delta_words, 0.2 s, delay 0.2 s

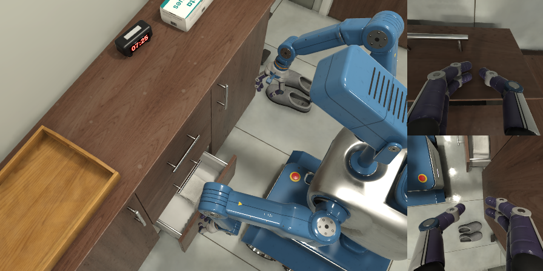R 222 1345 856, -25 96 -12, -82 -14 56, 36, tips 0 -27 145, 12 26 147, -12 26 146. L -39 1690 416, -48 84 25, -53 -5 -85, 12, tips 0 15 146, 12 -14 146, -12 -13 146. Camera 1955, -2 90 44, 100 2 0

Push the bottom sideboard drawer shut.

R right 0 open 1t500500500i500501500m500501500 L left 51 up 4 away 31 tipaway 6 cw 1 tipleft 5 open 1t500500500i500500500m500497501
